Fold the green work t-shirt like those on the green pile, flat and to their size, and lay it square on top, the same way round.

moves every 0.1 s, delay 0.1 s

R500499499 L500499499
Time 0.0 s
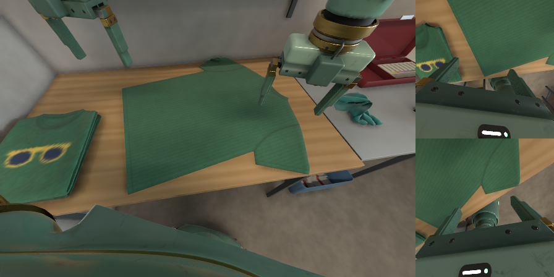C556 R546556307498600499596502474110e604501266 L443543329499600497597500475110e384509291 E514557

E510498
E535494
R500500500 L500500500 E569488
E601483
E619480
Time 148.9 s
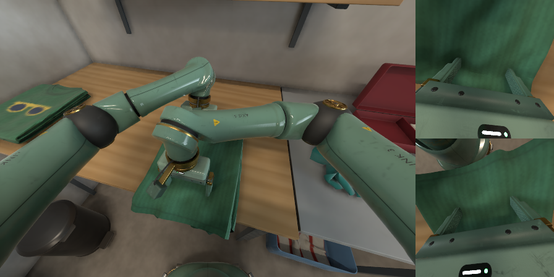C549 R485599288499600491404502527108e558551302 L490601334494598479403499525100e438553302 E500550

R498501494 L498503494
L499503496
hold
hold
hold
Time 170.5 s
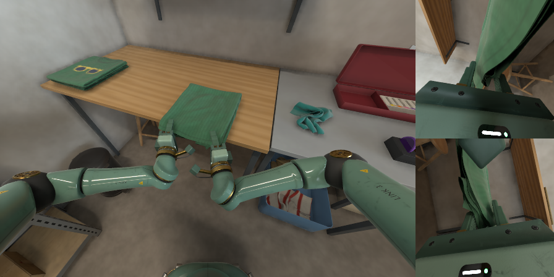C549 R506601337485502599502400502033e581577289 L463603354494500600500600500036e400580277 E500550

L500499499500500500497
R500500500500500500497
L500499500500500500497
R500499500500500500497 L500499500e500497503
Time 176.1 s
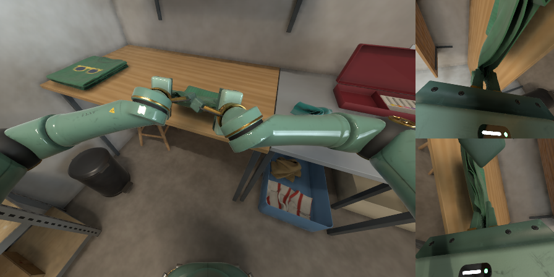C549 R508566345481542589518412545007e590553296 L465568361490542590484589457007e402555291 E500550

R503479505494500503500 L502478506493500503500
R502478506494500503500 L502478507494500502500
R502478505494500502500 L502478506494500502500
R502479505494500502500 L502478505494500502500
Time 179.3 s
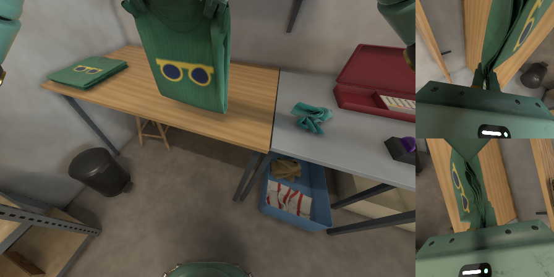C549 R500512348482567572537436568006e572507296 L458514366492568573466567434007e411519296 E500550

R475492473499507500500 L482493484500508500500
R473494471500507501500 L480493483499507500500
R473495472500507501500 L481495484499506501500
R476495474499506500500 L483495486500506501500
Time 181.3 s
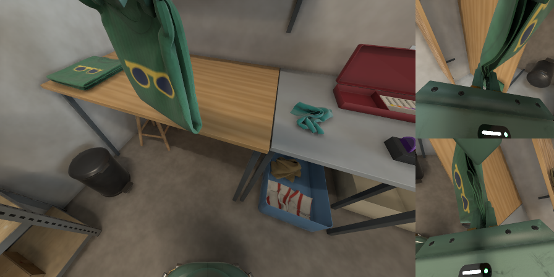C549 R479508326495568573549438561006e551490287 L443510354506568573454567442007e395522287 E500550

L500499498
hold
hold
hold
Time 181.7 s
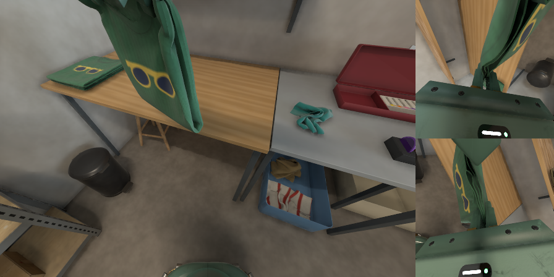C549 R479508326495568573549438561006e551490287 L443510354506568573454567442007e395522287 E500550

hold
hold
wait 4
B501501501
B502502501
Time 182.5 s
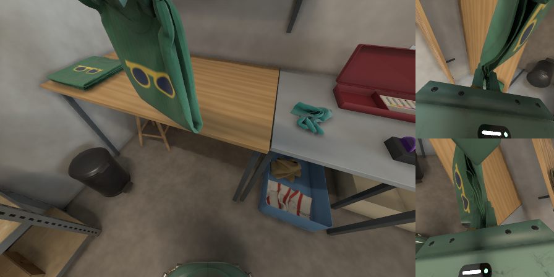C549 R479508326495568573549438561006e551490287 L443510354506568573454567442007e395522287 E500550

B503502501
B504503502
B506504502
B507504502
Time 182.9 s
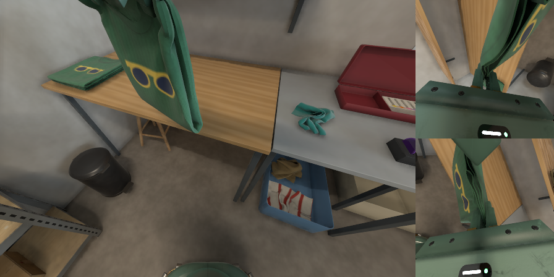C549 R479508326495568573549438561006e551490287 L443510354506568573454567442007e394522288 E500550

B507505503
R501499499 B508506503
B509506503
B510507504
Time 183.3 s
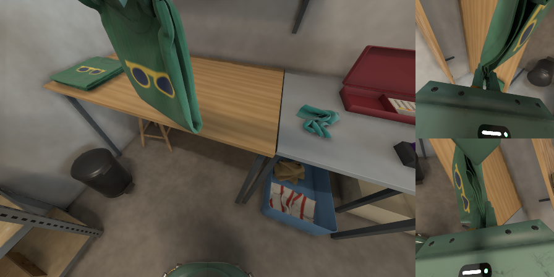C549 R479508326495568574549437561006e551490287 L443510354506568573454567442007e394522288 E500550

B511508505
B512508505
B513509505
B514510505
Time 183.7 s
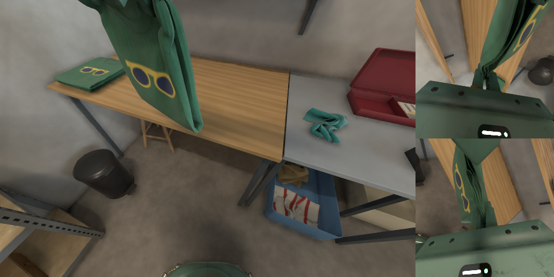C549 R480508326495568573549437561006e551490287 L443510354506568573454567442007e394522288 E500550

B515510505
B516510506
B516511506
B517512506
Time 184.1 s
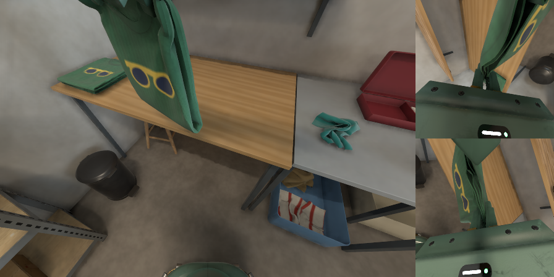C549 R480508326495568573549438561006e550490287 L443510354506568573454567442007e394522288 E500550

L500499499 B517512507
B518512507
B519513507
B520514507
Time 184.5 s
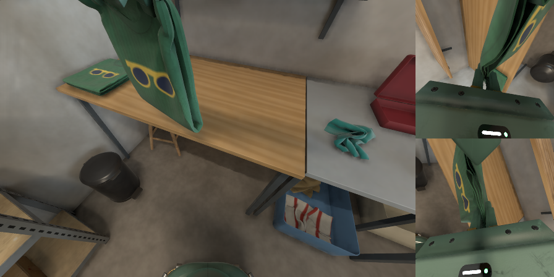C549 R480508326495568574549437561006e550490288 L443510354506568573454567442007e394522288 E500550

B520514508
B521514508
B521515508
B521515508
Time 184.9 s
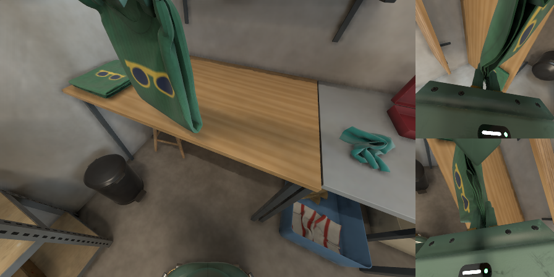C549 R480508326495568574549437561006e550490288 L443510354506568573454567442007e394522288 E500550

B522515508
B523515509
B523516509
B523516509
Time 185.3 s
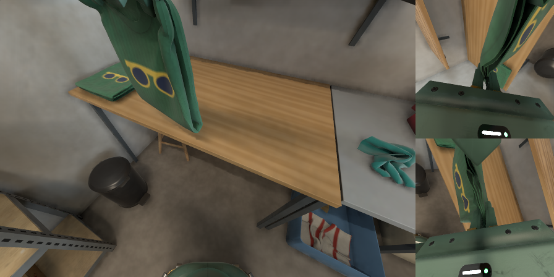C549 R479508326495568573549438561006e550490288 L443510354506568573454567442007e394522288 E500550

B523516508
B523516509
B523517509
B524517509
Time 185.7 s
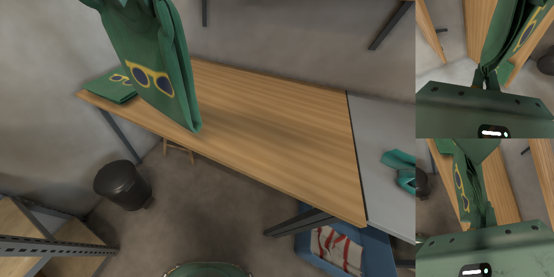C549 R479508326495568574549438561006e550490288 L443510354506568573454567442007e394522288 E500550

B524517509
B524516509
B524516509
B524517509
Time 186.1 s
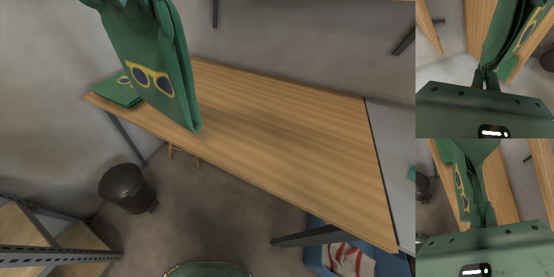C549 R480508326495568574549437561006e550490288 L443510354506568573454567442007e394522288 E500550

B524517509
B524516509
B523516509
B523516509
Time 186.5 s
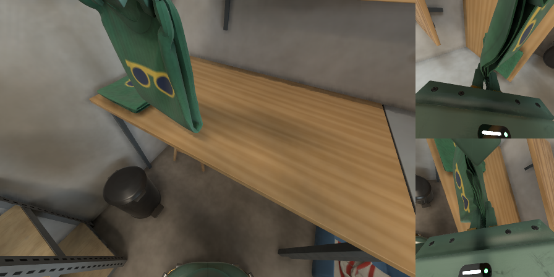C549 R480508326496568574549437561006e550490288 L443510354506568573454567442007e394522288 E500550

B523516509
B523516509
B523516508
B522515508
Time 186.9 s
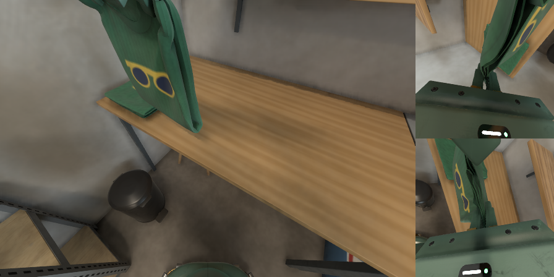C549 R480508326495568574549438561006e550490288 L443510354506568573454567442007e394522288 E500550

B521515508
B521515508
B521514508
B520514508
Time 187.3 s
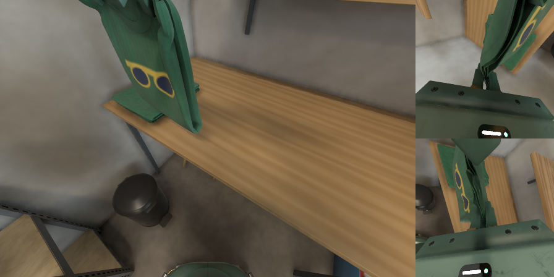C549 R479508326495568574549437560006e550490288 L443510354506568573454567442007e394522288 E500550

B520514507
B519513507
B518512507
B517512507
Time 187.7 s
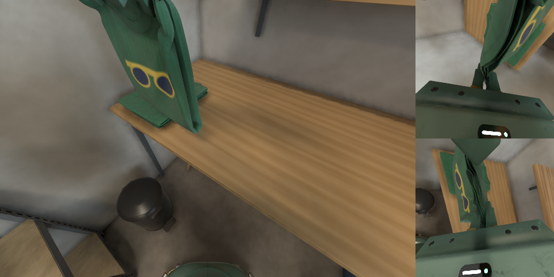C550 R480508326496568574549438561006e551490287 L443510354506568573454567442007e394522288 E500550

B517512506
B517511506
B516511506
B514510506
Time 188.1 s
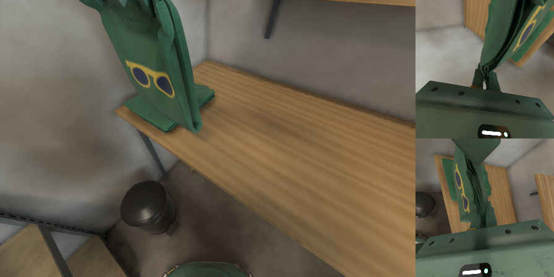C549 R480508326496568574549437560006e550490287 L443510354506568573454567442007e394522288 E500550

B513510505
B513509505
B513508505
B511507504
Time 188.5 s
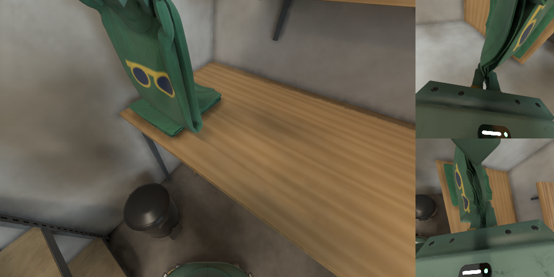C549 R479508326495568574549437560006e551490287 L443510354506568573454567442007e394522288 E500550

B510507504
B509507504
B509506503
B508505502
